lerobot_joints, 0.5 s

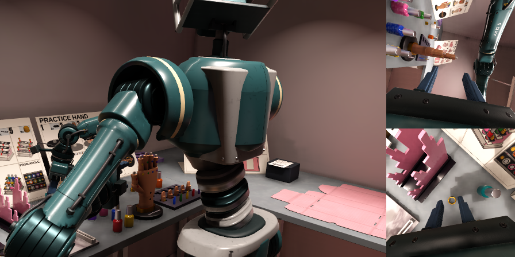R joints 78 -10 -108 42 -85 55 -2, 560 102 60, 15 22 -97, 82 -57 -1, 32. L joints -13 51 -36 130 137 -17 -19, 291 43 182, 38 -93 0, 0 0 100, 56. Torso joints 455. Base. Camera -479 772 527, 58 -79 -18, -79 -60 7
{"right_j1.pos": 77.7, "right_j2.pos": -9.9, "right_j3.pos": -108.1, "right_j4.pos": 41.9, "right_j5.pos": -85.4, "right_j6.pos": 55.3, "right_j7.pos": -2.4, "right_grip.pos": 29, "left_j1.pos": -12.6, "left_j2.pos": 51.4, "left_j3.pos": -36.5, "left_j4.pos": 129.7, "left_j5.pos": 137.5, "left_j6.pos": -16.7, "left_j7.pos": -19.2, "left_grip.pos": 51, "t1.pos": 455.1, "forward.pos": 0.0, "left.pos": 0.0, "turn_left.pos": 0.0}

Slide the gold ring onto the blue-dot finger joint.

{"right_j1.pos": 74.0, "right_j2.pos": -12.1, "right_j3.pos": -108.4, "right_j4.pos": 36.2, "right_j5.pos": -85.6, "right_j6.pos": 53.6, "right_j7.pos": -5.6, "right_grip.pos": 29, "left_j1.pos": -12.6, "left_j2.pos": 51.4, "left_j3.pos": -36.4, "left_j4.pos": 129.6, "left_j5.pos": 137.5, "left_j6.pos": -16.7, "left_j7.pos": -19.2, "left_grip.pos": 51, "t1.pos": 455.1, "forward.pos": 0.0, "left.pos": 0.0, "turn_left.pos": 0.0}
